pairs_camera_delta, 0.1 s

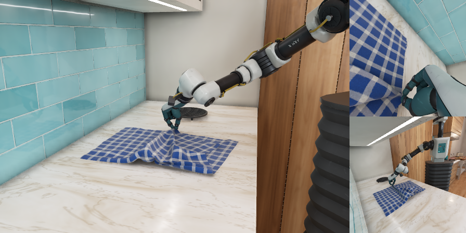R 0 38 1130, 17 86 49, -80 -17 58, 0, tips 16 40 123, 18 55 124, 7 45 63, -11 43 56, -22 42 51. Camera 376, 0 -96 -27

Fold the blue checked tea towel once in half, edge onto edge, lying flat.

position x=+6 y=+9 z=+2 rotation rx=+0.4 ry=+1.2 rz=+0.0 thumb thumb_x=+1 thumb_y=+14 thumb_z=-5 index index_x=+0 index_y=-13 index_z=-5 middle middle_x=+0 middle_y=-1 middle_z=+0 ring ring_x=+0 ring_y=+0 ring_z=+0 little little_x=+1 little_y=-1 little_z=+0
